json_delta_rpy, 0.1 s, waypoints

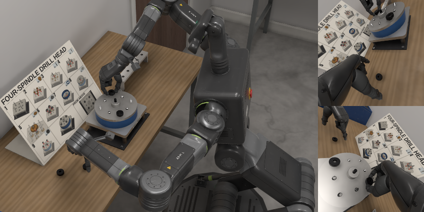R 473 15 132, 0 0 -100, 87 50 0, 11, tips 13 28 124, 16 64 125, 7 45 69, -10 42 62, -22 41 56. L 484 313 68, 0 0 -100, -53 85 0, 72, tips 15 12 123, 15 -106 124, 6 -44 74, -10 -40 66, -21 -39 60. Camera -45 1357 1391, 17 -71 -68, -97 -23 0

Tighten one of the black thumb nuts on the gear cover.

{"right": {"position": {"x": -0.7, "y": 0.2, "z": 0.6}, "rotation": {"roll": 0.0, "pitch": -0.2, "yaw": -0.7}, "grip": 0.18, "thumb": {"thumb_x": 1.5, "thumb_y": -4.7, "thumb_z": 0.0}, "index": {"index_x": -0.7, "index_y": 5.4, "index_z": 0.0}, "middle": {"middle_x": 0.0, "middle_y": 0.0, "middle_z": -0.8}, "ring": {"ring_x": 0.0, "ring_y": 0.0, "ring_z": 0.1}, "little": {"little_x": 0.2, "little_y": 0.0, "little_z": 0.1}}, "left": {"position": {"x": -0.4, "y": 0.0, "z": 0.2}, "thumb": {"thumb_x": 0.1, "thumb_y": 0.1, "thumb_z": 0.0}, "index": {"index_x": 0.2, "index_y": 0.4, "index_z": 0.0}, "middle": {"middle_x": 0.0, "middle_y": 0.0, "middle_z": -0.1}, "little": {"little_x": -0.7, "little_y": 0.2, "little_z": -0.8}}}
